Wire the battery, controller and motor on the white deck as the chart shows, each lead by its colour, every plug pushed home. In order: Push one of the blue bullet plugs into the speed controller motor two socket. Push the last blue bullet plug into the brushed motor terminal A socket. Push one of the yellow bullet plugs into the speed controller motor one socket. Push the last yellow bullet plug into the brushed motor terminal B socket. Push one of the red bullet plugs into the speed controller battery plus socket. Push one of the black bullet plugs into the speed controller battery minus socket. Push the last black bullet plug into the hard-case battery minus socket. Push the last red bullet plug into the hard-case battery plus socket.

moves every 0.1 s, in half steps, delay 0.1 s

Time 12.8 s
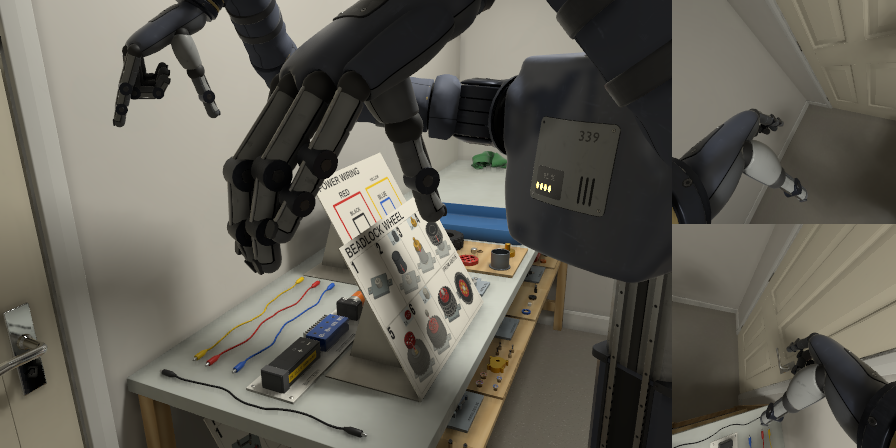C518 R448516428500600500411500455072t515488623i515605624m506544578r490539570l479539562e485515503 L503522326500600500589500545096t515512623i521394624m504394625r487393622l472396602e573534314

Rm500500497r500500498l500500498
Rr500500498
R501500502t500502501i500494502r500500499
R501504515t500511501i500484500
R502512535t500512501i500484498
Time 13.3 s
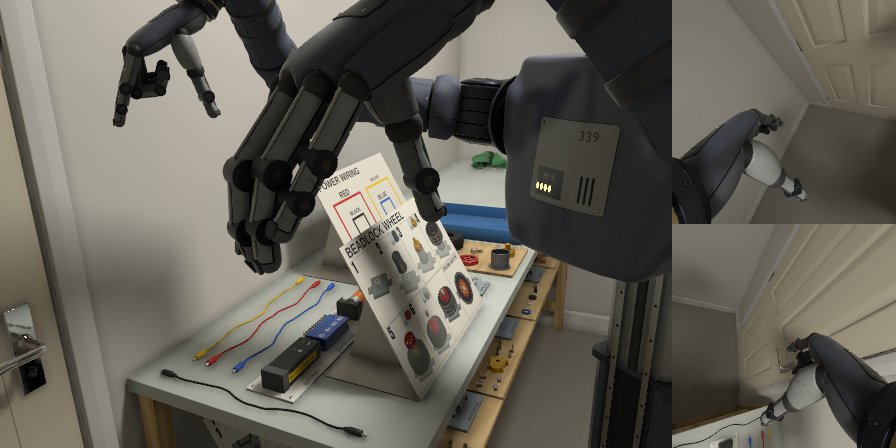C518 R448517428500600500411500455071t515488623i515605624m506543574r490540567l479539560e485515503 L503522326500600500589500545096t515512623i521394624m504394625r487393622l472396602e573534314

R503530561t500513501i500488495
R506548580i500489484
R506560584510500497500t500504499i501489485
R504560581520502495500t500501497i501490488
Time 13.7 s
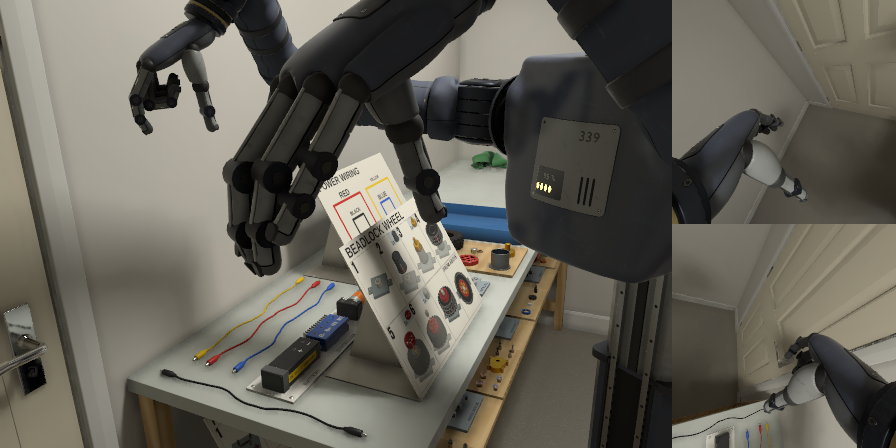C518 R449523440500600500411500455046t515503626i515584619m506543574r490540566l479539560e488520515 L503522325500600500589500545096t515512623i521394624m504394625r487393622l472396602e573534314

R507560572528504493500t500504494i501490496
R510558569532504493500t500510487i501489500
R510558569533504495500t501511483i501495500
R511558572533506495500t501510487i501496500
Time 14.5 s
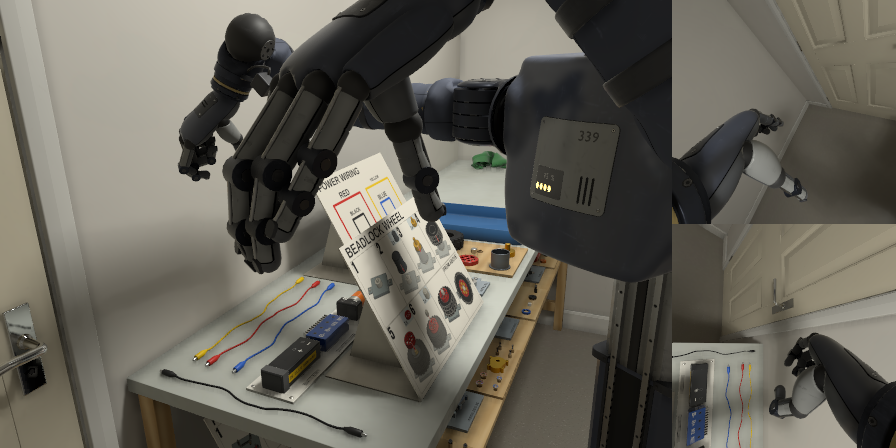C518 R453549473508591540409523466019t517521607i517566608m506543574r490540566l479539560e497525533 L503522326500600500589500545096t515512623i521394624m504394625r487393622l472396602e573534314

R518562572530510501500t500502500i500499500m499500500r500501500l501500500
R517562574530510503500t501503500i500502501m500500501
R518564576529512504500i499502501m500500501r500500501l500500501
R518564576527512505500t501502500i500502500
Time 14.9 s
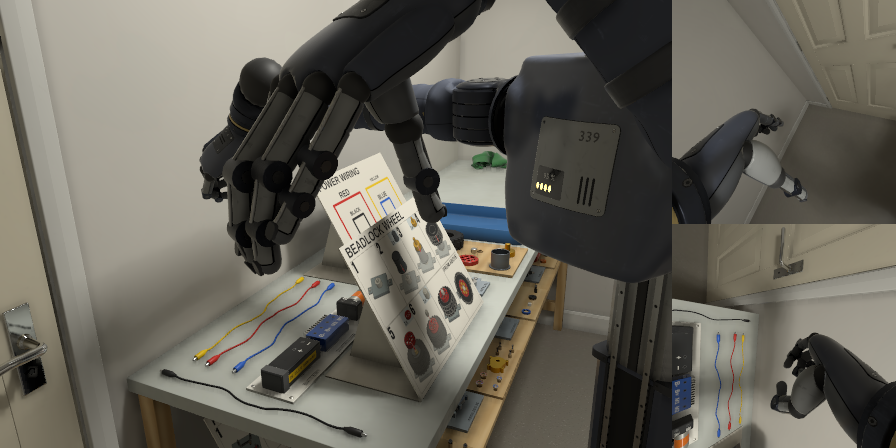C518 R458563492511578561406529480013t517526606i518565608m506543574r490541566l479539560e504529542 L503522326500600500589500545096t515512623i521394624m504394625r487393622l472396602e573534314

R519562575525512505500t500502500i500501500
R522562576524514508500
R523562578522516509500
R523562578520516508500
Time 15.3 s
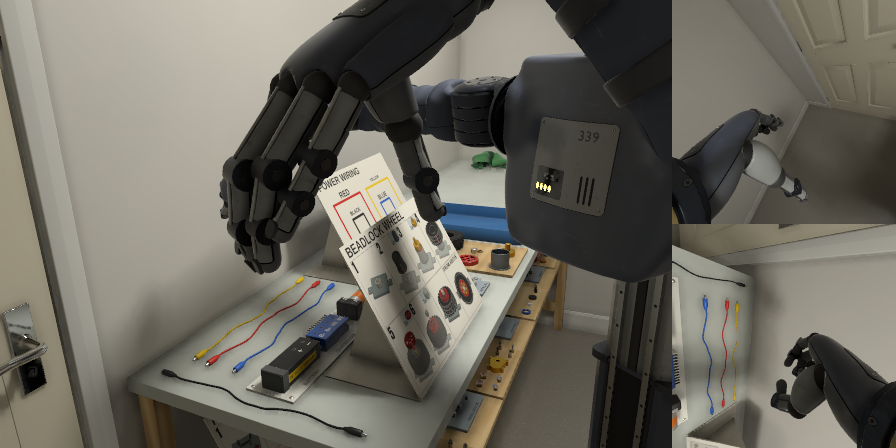C518 R462576509515566573404526495012t518528606i518566608m506543574r490541566l478539560e511531549 L503522326500600500589500545096t515512623i521394624m504394625r487393622l472396602e573534314

R525562577518516509500
R527562578518518509500
R527562578514520511500
R527562578512522512500
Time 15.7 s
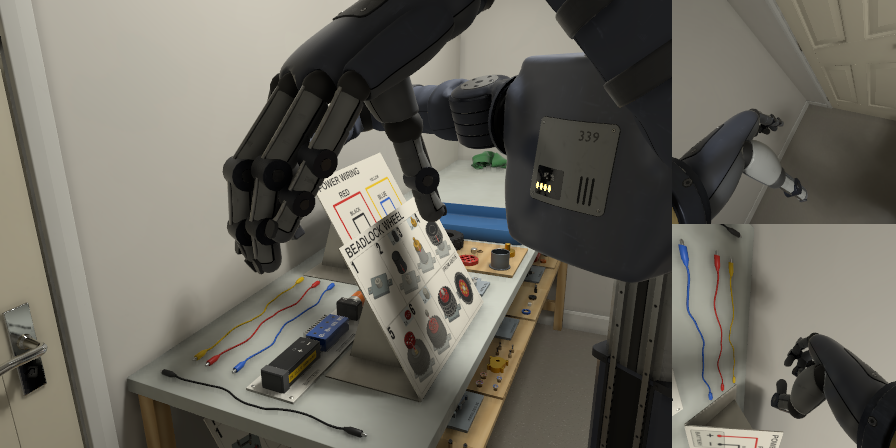C518 R467588524520558579403521509012t517528606i518566608m506543574r490541566l478539560e516532553 L503522326500600500589500545096t515512623i521394624m504394625r487393622l472396602e573534314

R527562578510522511500
R527560578508524512500
R529560577506524513500
R531560576504526512500
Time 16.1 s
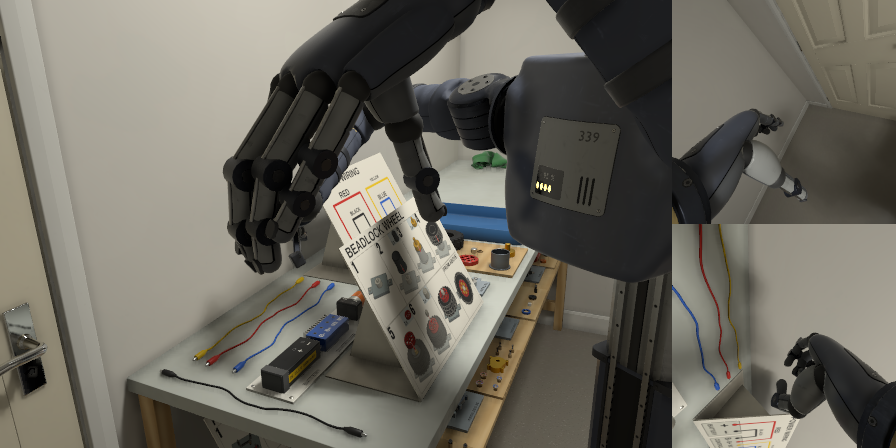C518 R473601541529554579404511527012t517528606i518566608m506543574r490541566l478539560e521532556 L503522326500600500589500545096t515512623i521394624m504394625r487393622l472396602e573534314

R531560576501526511500
R532562573500528509500
R532562573498528510500
R531562572495528509500
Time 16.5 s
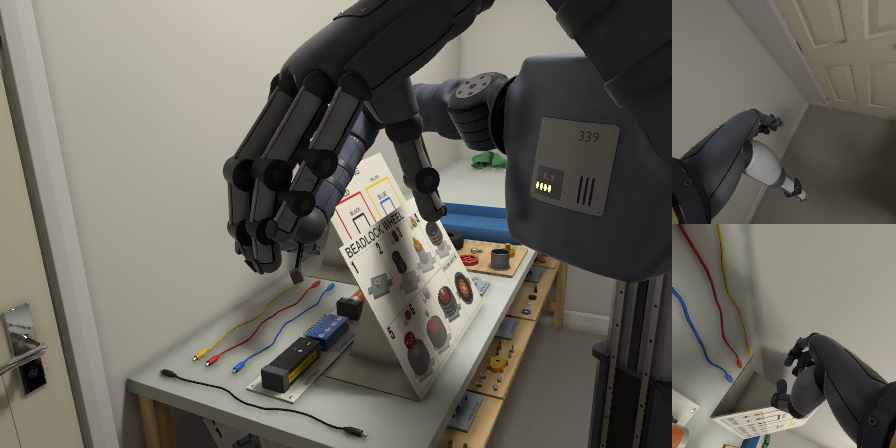C518 R481616559541555572412503548012t517528606i518566608m506543574r490541566l478539560e522533557 L503522326500600500589500545096t515512623i521394624m504394625r487393622l472396602e573534314

R533562571494528510500
R533564566493528508500
R533564557494522505500
R530562548496512502500
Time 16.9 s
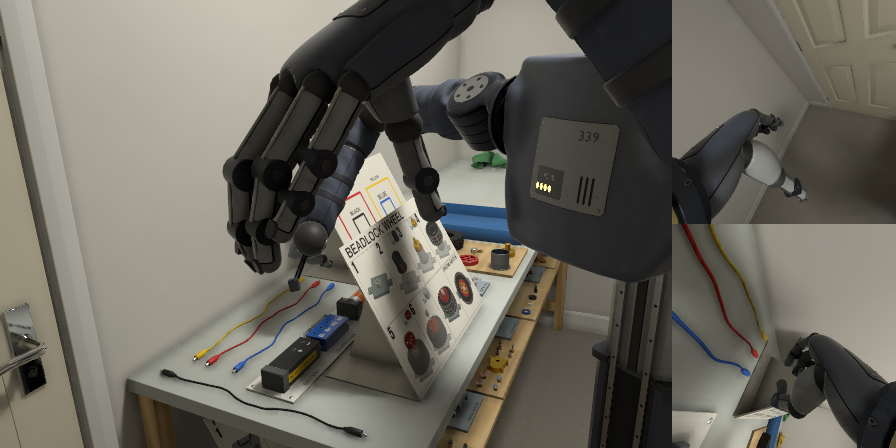C518 R488628572550560562423500563012t517528606i518566608m506543574r490541566l478539560e522534556 L503522326500600500589500545096t515512623i521394624m504394625r487393622l472396602e573534314

R524550530498504501500
R516538514
R507520505
hold
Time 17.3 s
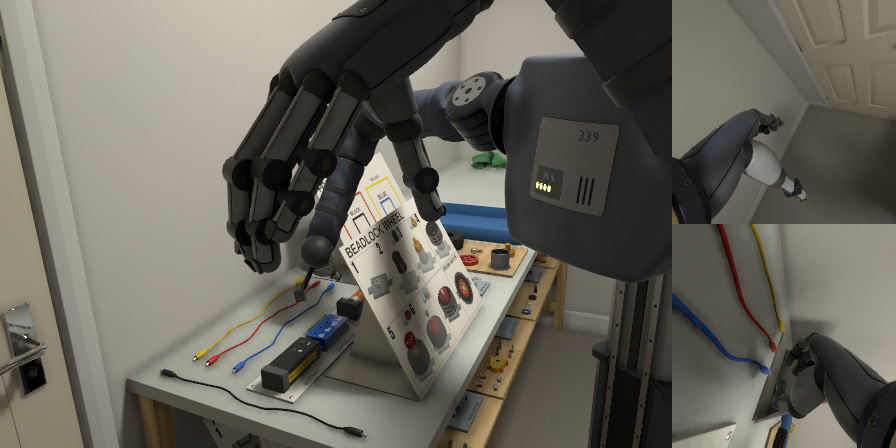C518 R493639579553562558426500568012t517528606i518566608m506543574r490541566l478539560e520538555 L503522326500600500589500545096t515512623i521394624m504394625r487393622l472396602e573534314

R500500500
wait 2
R501500502i500499500
R504506503t500505498i500495498m500500499r500500499l500500499
R506512504t500501500i500499500m500501500r500499500l501500500
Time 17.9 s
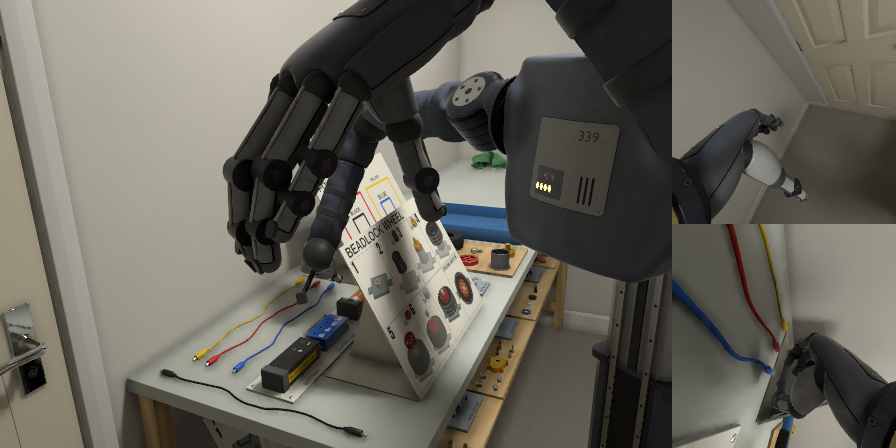C518 R494641580553562558426500567010t517529606i518565607m506543574r490541566l478539560e520539554 L503522326500600500589500545096t515512623i521394624m504394625r487393622l472396602e573534314

R505516502503500501500t501507498i501494498m500500498r500500498l501500499
R504520503t500499501i500500501m500500501r500500501l501500500
R503522501t501504499i501495498m500500499r500500498l500500499
R501518502t500498501i500502501m500500501r500500501l500500501
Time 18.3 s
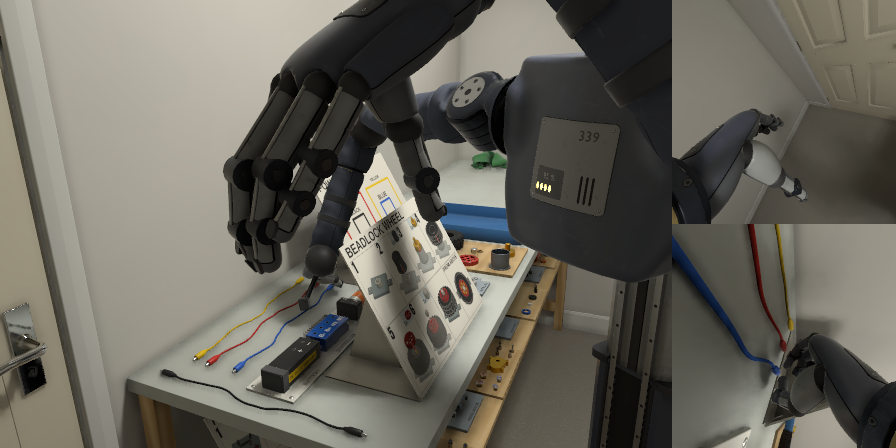C518 R495645580553562559426499567006t518532605i518562607m506543573r490540566l479539559e518542553 L503522326500600500589500545096t515512623i521394624m504394625r487393622l472396602e573534314

R500514500t500498501m500500501
R502510499i499503502
hold
hold
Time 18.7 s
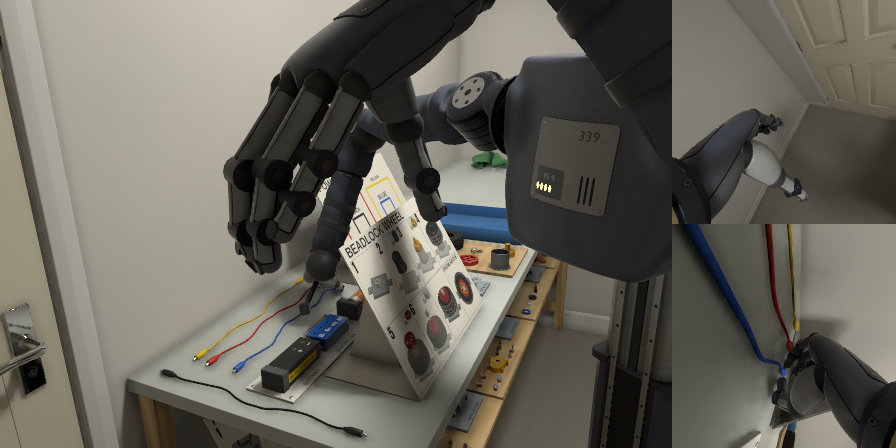C518 R495647580553562559426499567008t518531606i518563608m506543574r490540566l479539560e518543552 L504522326500600500589500545096t515512623i521394624m504394625r487393622l472396602e573534314

R498502501
hold
Rt500501500i500499500
R500500500t500504499i501496499m500500499r500500499l500500499
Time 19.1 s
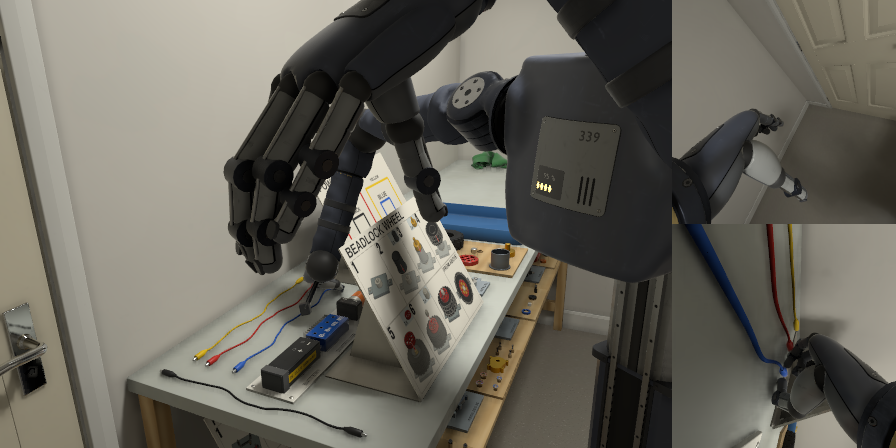C518 R495647580552562559426499567008t518530606i518563608m506543574r490540566l479539560e518544552 L504522326500600500589500545096t515512623i521394624m504394625r487393622l472396602e573534314

Rt500508497i501493497m500500497r500500497l500500497
Rt501510496i502491496
R498502501t500499501i500502501m500500501r500500501l500500501
R500502500t499496502l500500502
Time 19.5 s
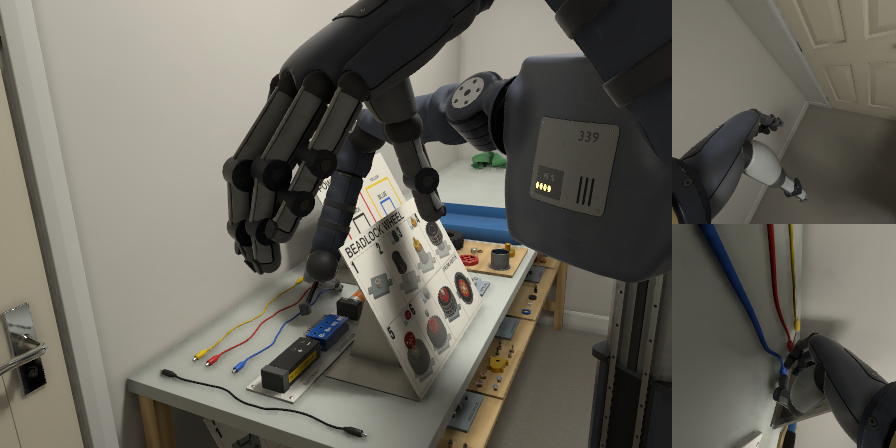C518 R495647580553562559426499567001t518535605i519559607m506543572r490540564l479539557e518543552 L503522326500600500589500545096t515512623i521394624m504394625r487393622l472396602e573534314

R500504500i499503501
R500504500i499502501
Ri499502501
Rt501500500
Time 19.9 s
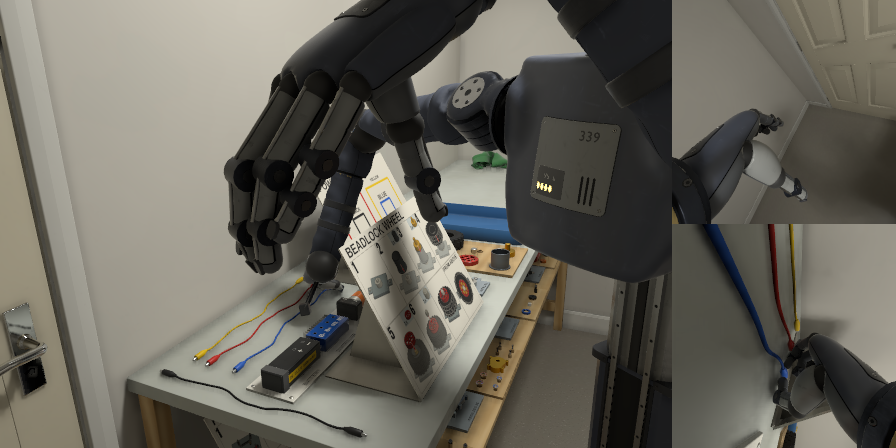C518 R495647580552562559426499567006t517532606i518562608m506543574r490540566l479539559e517544552 L503522326500600500589500545096t515512623i521394624m504394625r487393622l472396602e573534314

hold
hold
R500500500500500500500t500495501i499505500
hold
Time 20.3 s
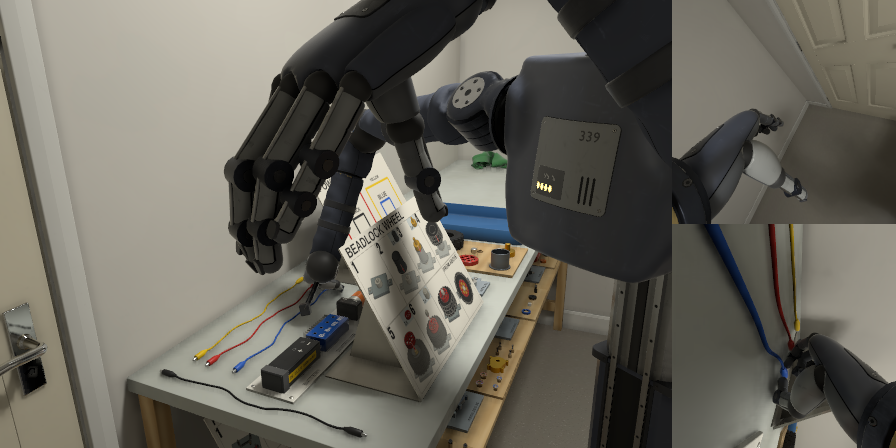C518 R495647580552562559426499567006t517532606i518563608m506543574r490540566l479539559e517544552 L504522326500600500589500545096t515512623i521394624m504394625r487393622l472396602e573534314

Rt500494500
Ri500500499
R500496500
R500484500499500498500t501500500
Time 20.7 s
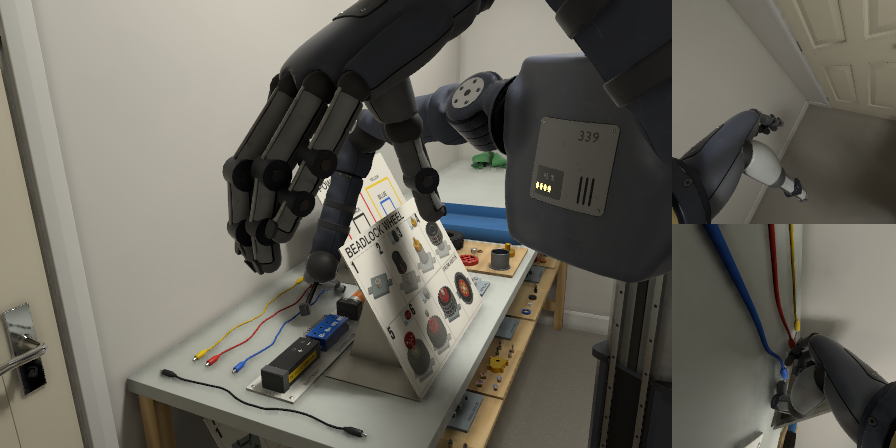C518 R495647580552562559426499567014t517526606i517567608m506543574r490540566l479539559e518543552 L503522326500600500589500545096t515512623i521394624m504394625r487393622l472396602e573534314

R498474501t500502500
R498470501
R499474498
hold
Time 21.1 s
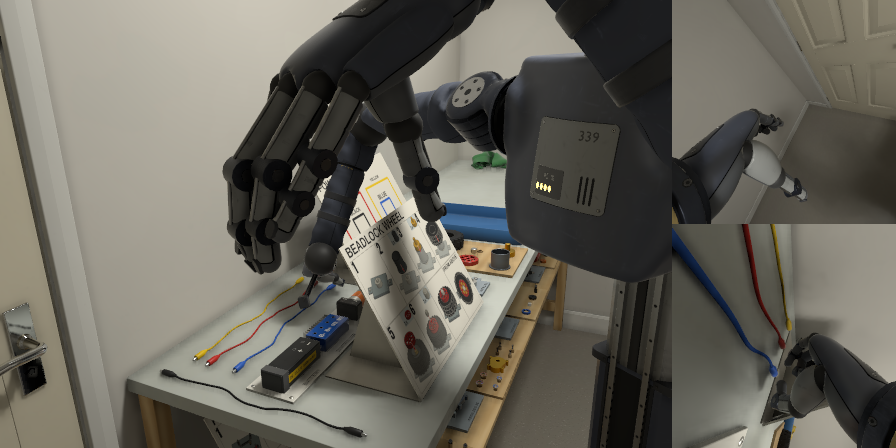C518 R494642580553562558426500567013t517527606i517567608m506543574r490540566l479539559e519540554 L503522326500600500589500545096t515512623i521394624m504394625r487393622l472396602e573534314

R500496500
hold
hold
R503500501497502504500t500501500i500499500
R504502503491504509500t500506498i501494498m500500499r500500499l500500499
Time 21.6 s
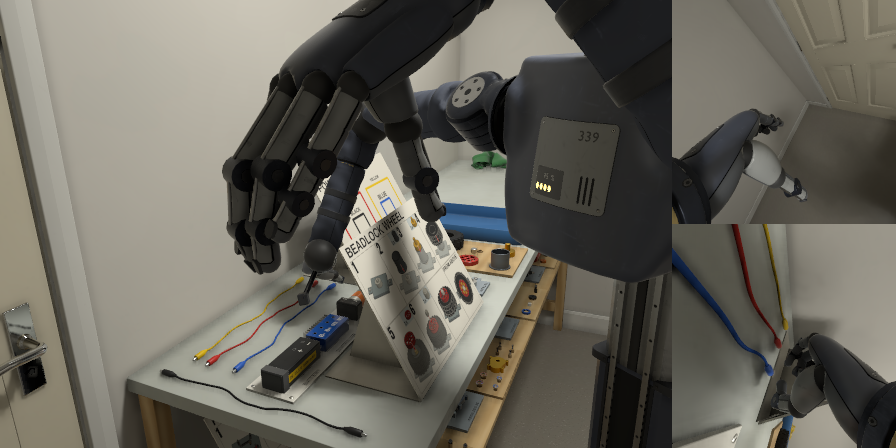C518 R494641580553563558426499568012t517528606i517566608m506543574r490540566l479539559e520539555 L503522326500600500589500545096t515512623i521394624m504394625r487393622l472396602e573534314

R504502504487504513500t500502500i500499500m500501500r499500500l500499500
R504506504483504515500t501507497i501493497m500500499r500500499l500500499
R504510504483506515500t500498501i500500501m500500501r500500501l500500501
R504514503485506514500t500501500i500497500m499500500r501500500l501500500
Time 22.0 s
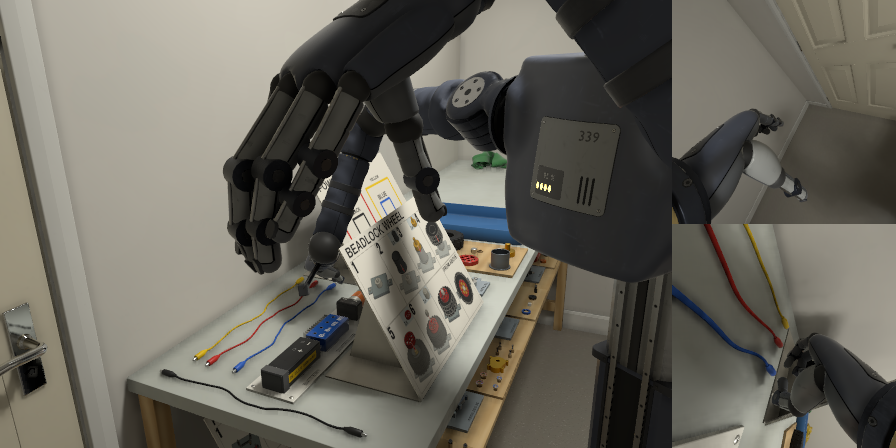C518 R495643580547574548429500570004t518533605i518561606m506543573r490540565l478539559e523535557 L504522326500600500589500545096t515512623i521394624m504394625r487393622l472396602e573534314

R504516503489504510500t500497502i500502502m500500501r500500501
R503518501494502505500t500499501
R500518500i500502501
R500516500
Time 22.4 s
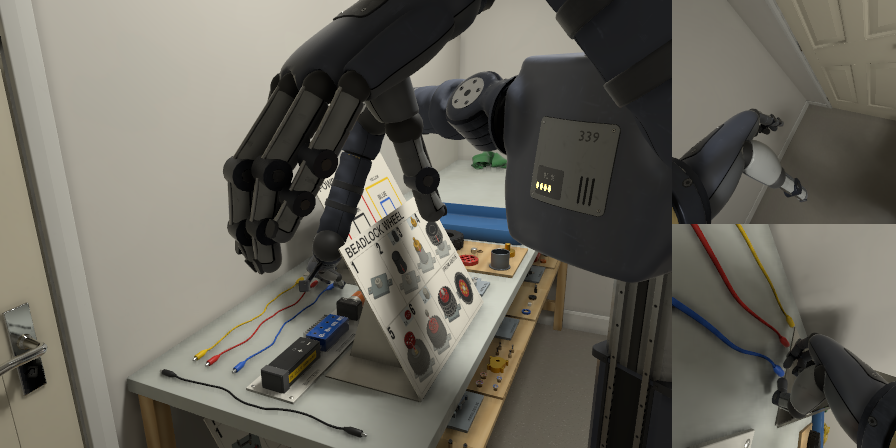C518 R495646581545578543430500572007t518531606i518563608m506543574r490540566l479539559e524535557 L503522326500600500589500545096t515512623i521394624m504394625r487393622l472396602e573534314

R500510500
hold
hold
hold
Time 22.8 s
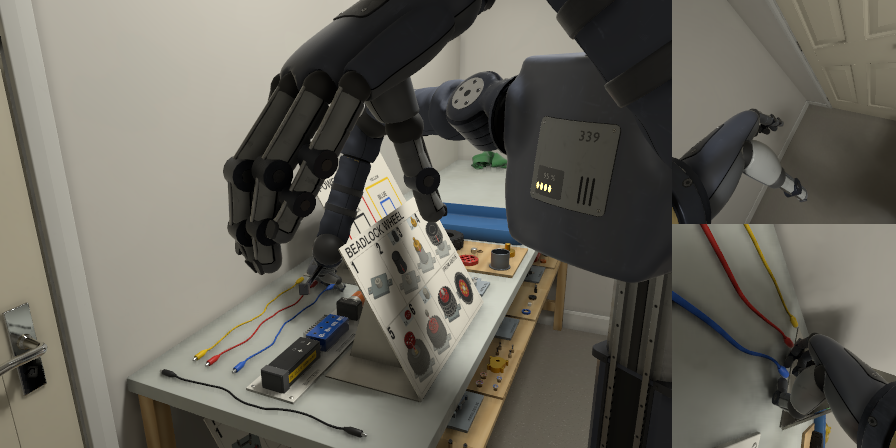C518 R495648581544578543430500572008t517531606i518563608m506543574r490540566l479539559e523536556 L504522326500600500589500545096t515512623i521394624m504394625r487393622l472396602e573534314

R500502500t500503500i500497500
Rt500505500i500495500
hold
Ri500495500
Rt500499500i500499500
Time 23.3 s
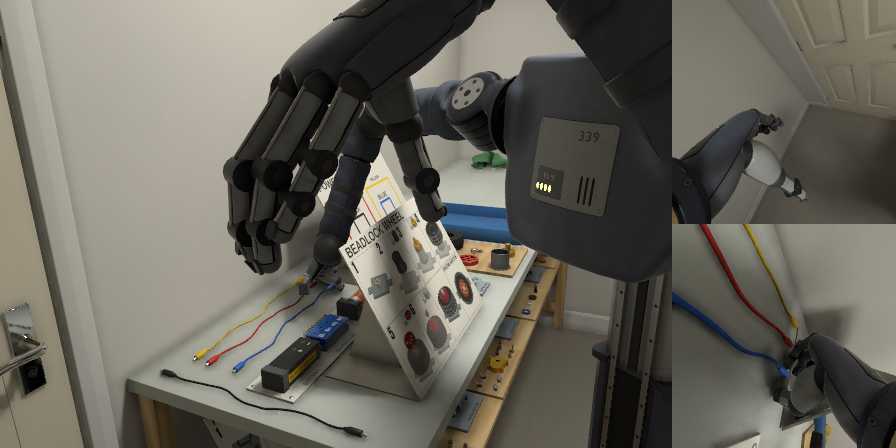C518 R495648581544578543430500572002t517535606i518560608m506543574r490540566l479539559e523536556 L503522326500600500589500545096t515512623i521394624m504394625r487393622l472396602e573534314

Rt501500498i501497498m500500499r500500499
Rt501504496i501494496m500500497r500500497l500500498
Rt501508495i502491495
Rt500507497i501493497m500500497r500500497l501500497
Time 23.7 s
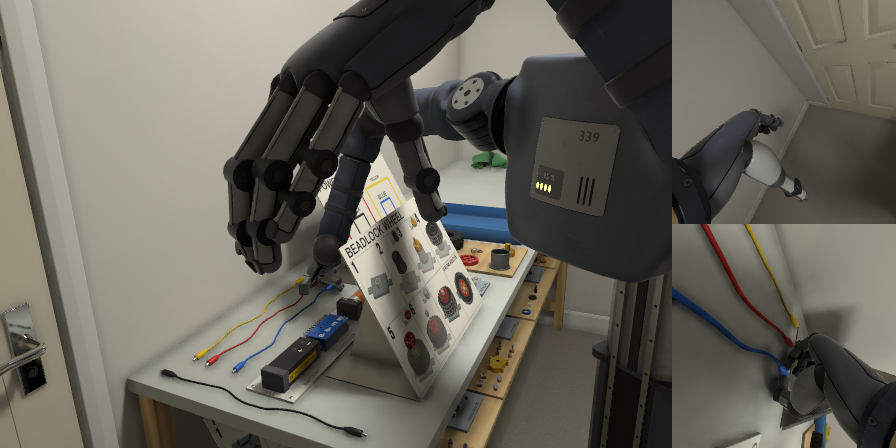C518 R495648581544578543430500572001t518535605i518558607m507543572r490540565l479539558e523536556 L503522326500600500589500545096t515512623i521394624m504394625r487393622l472396602e573534314

Rt500506498m500500497r500500497
R496492493499502503500t501510496i502489495m500500497r500500497l501501497
R492484484499508507500t501514493i503486492m500500497r500500497
R488478479501520511500t501511495i502489494m500500497r500500497l500500498
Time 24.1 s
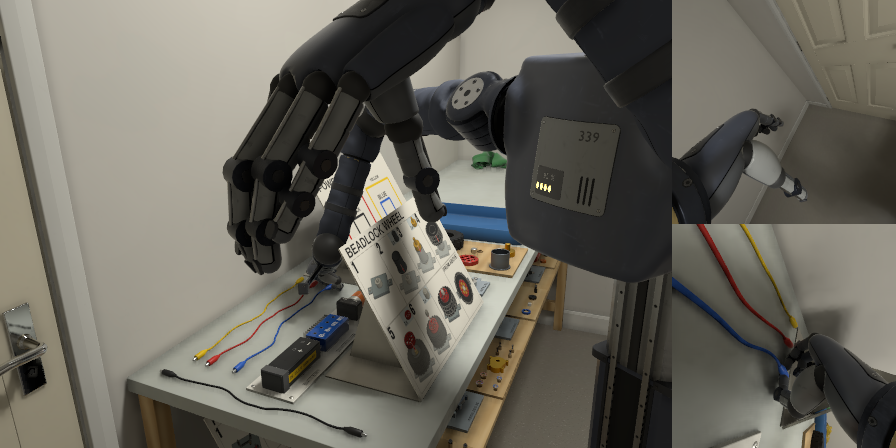C518 R494646579544580542432499573001t518535605i519558608m507544568r491540561l479540555e523536557 L503522326500600500589500545096t515512623i521394624m504394625r487393622l472396602e573534314

R486480476504530513500t500506497i501493496m500500497r500500497l500500498
R489482474507534514500t500505498i501494497m500500497l500500498
R488484472508534516500m500500497r499501498
R490486471507534514500m500501498l500501499
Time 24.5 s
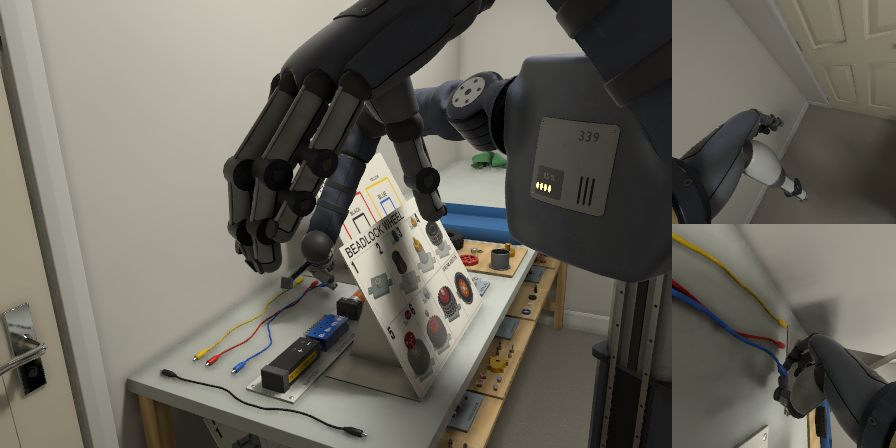C518 R492643573544583535452489587001t518535605i518558608m507544565r490540558l479540552e521537555 L503522326500600500589500545096t515512623i521394624m504394625r487393622l472396602e573534314

R491488473507536514500i501494496m500501498l500501499
R492488475507536514500m500501499r500501499
R491488473507534514500t500507498i501492496l500501499
R494490474507534514500r500502499
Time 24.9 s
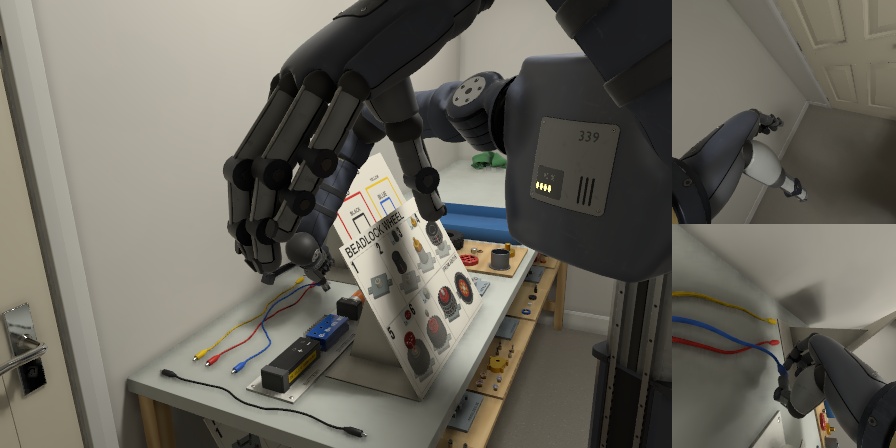C518 R490640568543586529474481595001t518535606i518558608m507545563r490541557l479541552e519539554 L503522326500600500589500545096t515512623i521394624m504394625r487393622l472396602e573534314

R493490472507536514500
R494490474507536514500
R494490474505534515500
R494492474505534515500
